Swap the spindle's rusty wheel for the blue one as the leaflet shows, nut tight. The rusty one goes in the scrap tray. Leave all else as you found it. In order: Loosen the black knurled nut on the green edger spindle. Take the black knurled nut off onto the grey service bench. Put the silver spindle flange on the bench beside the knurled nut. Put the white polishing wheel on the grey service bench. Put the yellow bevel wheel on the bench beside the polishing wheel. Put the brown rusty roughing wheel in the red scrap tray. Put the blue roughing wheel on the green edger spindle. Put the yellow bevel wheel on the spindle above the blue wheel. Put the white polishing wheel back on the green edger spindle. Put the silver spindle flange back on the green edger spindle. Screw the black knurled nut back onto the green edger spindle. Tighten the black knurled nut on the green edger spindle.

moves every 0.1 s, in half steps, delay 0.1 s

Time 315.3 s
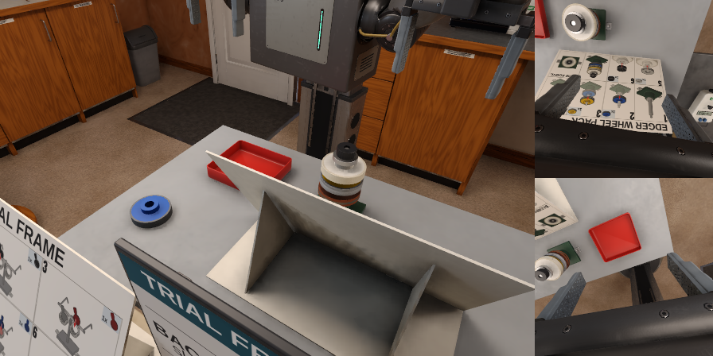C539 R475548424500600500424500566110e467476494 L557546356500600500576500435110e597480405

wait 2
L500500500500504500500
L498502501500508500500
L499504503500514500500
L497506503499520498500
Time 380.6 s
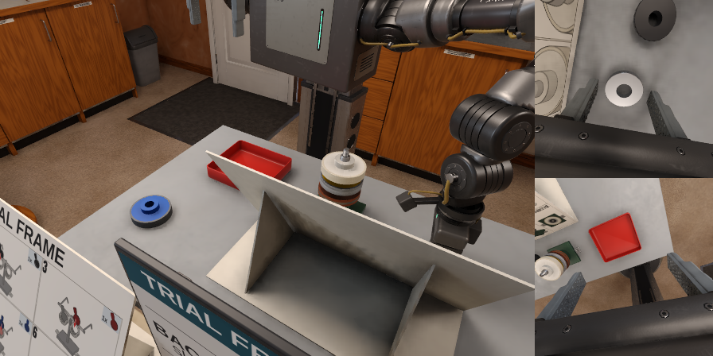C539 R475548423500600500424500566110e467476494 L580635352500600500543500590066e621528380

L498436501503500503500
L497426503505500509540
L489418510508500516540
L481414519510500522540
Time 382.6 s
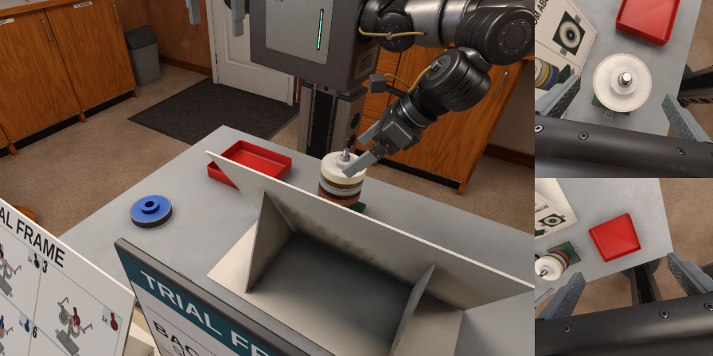C539 R475548424500600500424500566110e467477494 L543599387449582525543500590110e639530391

L484524508
L487518507
hold
hold
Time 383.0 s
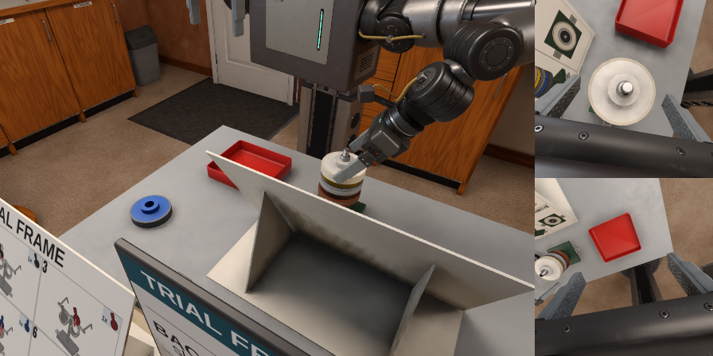C539 R475548424500600500424500566110e467477494 L540603389448582525543500590110e635529388

hold
L498504501
L494508502
L492510503
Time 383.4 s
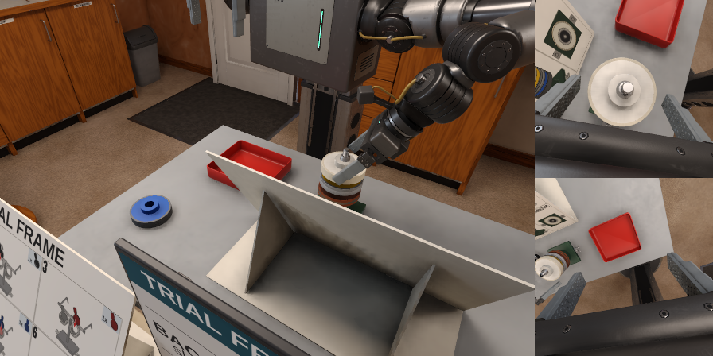C539 R475548424500600500424500566110e467477494 L540604389448582525543500590110e635529388

L491512503
L492512503
L494508502
L496504501
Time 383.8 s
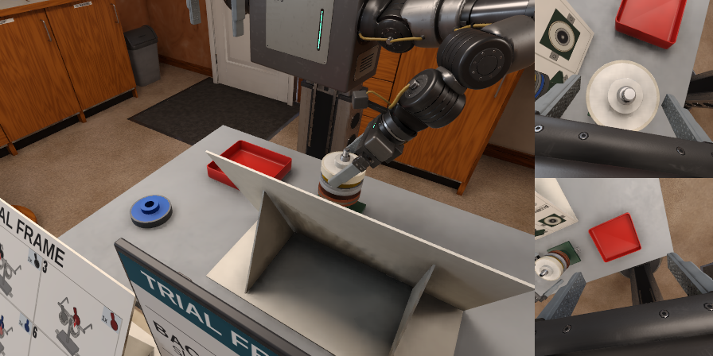C539 R475548424500600500424500566110e467477494 L538606389448582525543500590110e632528387

hold
hold
hold
L500500500500500500460
L500500500500500500460
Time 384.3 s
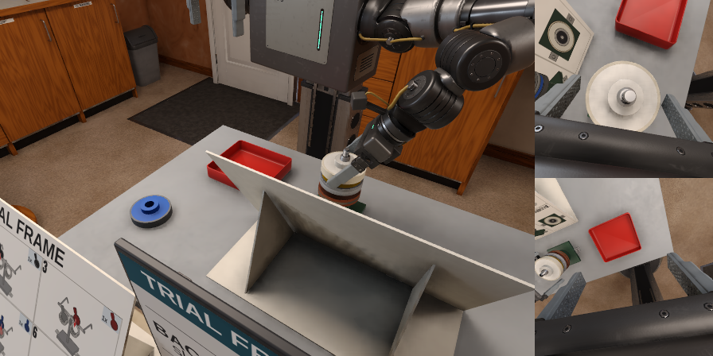C539 R475548424500600500424500566110e467477494 L538607389448582525543500590110e632528386

L501500502500500500460
L501498502500500500460
L500498500500500500490
L500498500500502500490
L500498500500500500490
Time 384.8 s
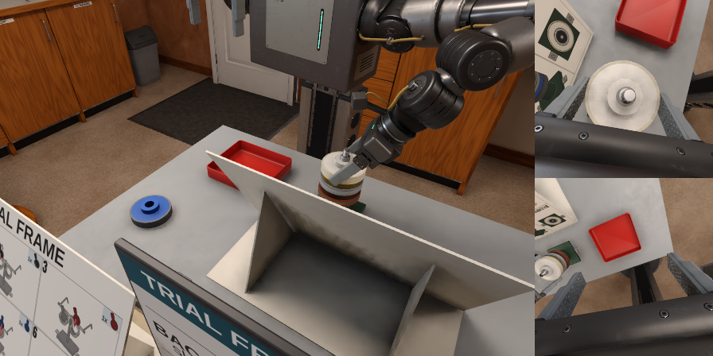C539 R475548423500600500424500566110e467477494 L538607389448582525543500590089e632528386

L500498500500500500500
hold
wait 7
L500494500
L500490500
